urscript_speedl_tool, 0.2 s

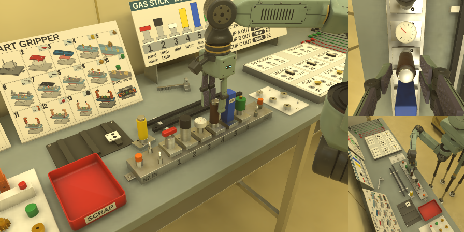R 99 405 681, 0 100 0, -57 0 82, 42. Base. Camera 526, -2 55 84, 100 4 0

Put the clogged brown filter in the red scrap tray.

speedl(in_tool([0.000, 0.000, 0.084, 0.00, 0.00, 0.00]), a=5)
rq_move(167)
set_base([0.000, 0.000, 0.00])
